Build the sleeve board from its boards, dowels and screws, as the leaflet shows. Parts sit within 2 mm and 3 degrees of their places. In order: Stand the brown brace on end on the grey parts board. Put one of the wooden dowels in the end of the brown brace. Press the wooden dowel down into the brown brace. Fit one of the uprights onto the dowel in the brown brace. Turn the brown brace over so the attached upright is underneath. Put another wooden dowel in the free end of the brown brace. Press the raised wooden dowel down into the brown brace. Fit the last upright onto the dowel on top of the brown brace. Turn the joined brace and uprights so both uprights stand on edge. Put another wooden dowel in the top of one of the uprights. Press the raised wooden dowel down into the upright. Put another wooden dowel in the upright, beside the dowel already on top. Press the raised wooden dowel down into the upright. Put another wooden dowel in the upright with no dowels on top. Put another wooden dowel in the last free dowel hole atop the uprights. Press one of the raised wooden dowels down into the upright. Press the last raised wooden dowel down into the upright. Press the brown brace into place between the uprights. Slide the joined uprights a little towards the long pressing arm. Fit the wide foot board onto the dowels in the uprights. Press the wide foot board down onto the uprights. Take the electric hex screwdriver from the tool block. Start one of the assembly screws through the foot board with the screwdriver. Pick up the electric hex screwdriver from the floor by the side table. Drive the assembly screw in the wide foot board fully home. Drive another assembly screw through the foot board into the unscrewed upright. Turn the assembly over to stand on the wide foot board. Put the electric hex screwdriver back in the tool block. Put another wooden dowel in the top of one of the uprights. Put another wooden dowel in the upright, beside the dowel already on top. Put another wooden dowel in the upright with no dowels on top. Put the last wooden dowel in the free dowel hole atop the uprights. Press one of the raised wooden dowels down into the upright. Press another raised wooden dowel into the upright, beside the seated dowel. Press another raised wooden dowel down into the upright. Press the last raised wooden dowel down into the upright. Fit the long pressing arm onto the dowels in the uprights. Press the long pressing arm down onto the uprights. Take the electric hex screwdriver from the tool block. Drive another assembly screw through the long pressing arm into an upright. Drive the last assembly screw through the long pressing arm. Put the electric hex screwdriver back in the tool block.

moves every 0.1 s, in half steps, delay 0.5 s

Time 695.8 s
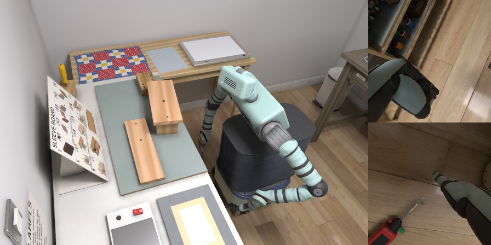C545 R536941610429568518565573481025t546587563i522621581m504629586e561823618 L603884453532595500595468499000t518463568i515461604m505463562e672793439

hold
hold
hold
hold
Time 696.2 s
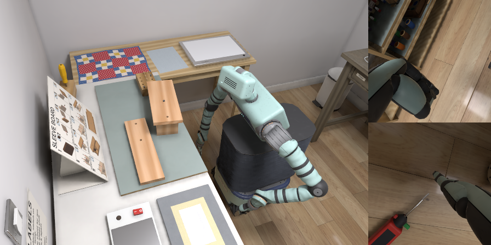C545 R533942611429568518565573481025t546587563i522621581m504629586e559823616 L603884453532595500595468499000t518463568i515461604m505463562e672793439

R502498499
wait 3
B503498500
B512492500
B523483499
B533476499
